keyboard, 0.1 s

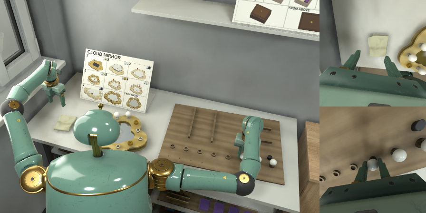R 429 1124 963, 0 100 0, 92 0 -38, 30. L -518 1022 1226, 1 100 0, 92 0 -40, 70. Base. Camera 1163, 1 65 76, 100 -2 0

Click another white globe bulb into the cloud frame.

R> r2 x7
